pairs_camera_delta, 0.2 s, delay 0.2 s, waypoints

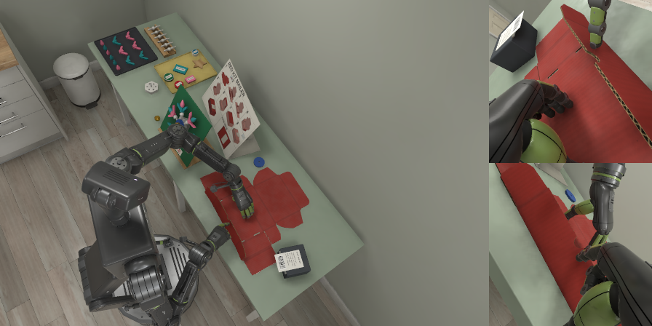R -105 334 1573, 18 36 92, 49 -84 23, 76, tips 15 -12 123, 16 114 120, 6 43 74, -10 40 66, -22 39 60. L -21 217 1675, -1 44 90, -49 -79 37, 78, tips 15 -1 124, 21 -93 126, 4 -94 125, -12 -95 121, -27 -95 107. Base. Camera 2444, 10 -47 -88

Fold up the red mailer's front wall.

R: position x=-3 y=+10 z=-22 rotation rx=-2.3 ry=-5.5 rz=-8.6 grip=-2 thumb thumb_x=+0 thumb_y=+0 thumb_z=+0 index index_x=-1 index_y=-7 index_z=+3 middle middle_x=+0 middle_y=+0 middle_z=+0 ring ring_x=+0 ring_y=+1 ring_z=+0 little little_x=+1 little_y=+0 little_z=+0 | L: position x=-3 y=+4 z=+7 rotation rx=-0.5 ry=+0.1 rz=+0.6 grip=-14 thumb thumb_x=+5 thumb_y=-4 thumb_z=+0 index index_x=-1 index_y=-2 index_z=-1 middle middle_x=+0 middle_y=+0 middle_z=+0 ring ring_x=+0 ring_y=+0 ring_z=+0 little little_x=-1 little_y=-2 little_z=-1 | base forward=+0 left=+0 turn_left=+0.0
